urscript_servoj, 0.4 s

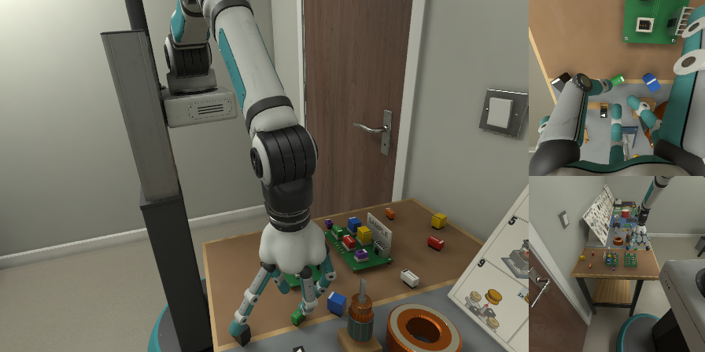R joints 87 60 76 5 46 -34, 106 -625 74, 6 4 -100, 55 -83 0, 33, tips 0 -25 146, 113 -36 129, 14 20 147, -15 20 146, -113 -36 129. Torso joints 830. Base. Camera -44 -975 458, 27 87 -40, 94 -33 -8
servoj([1.5206, 1.0492, 1.3243, 0.0826, 0.8069, -0.5918])
rq_move(201)
set_thumb([0.000, -0.025, 0.146])
set_index([0.113, -0.036, 0.129])
set_middle([0.014, 0.020, 0.147])
set_ring([-0.015, 0.020, 0.146])
set_little([-0.113, -0.036, 0.129])
set_torso([0.830])
set_base([0.000, 0.000, 0.0000])

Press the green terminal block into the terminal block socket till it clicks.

servoj([1.5170, 1.0776, 1.3133, 0.0841, 0.7900, -0.5903])
set_thumb([0.000, -0.024, 0.146])
set_index([0.112, -0.036, 0.129])
set_middle([0.015, 0.020, 0.147])
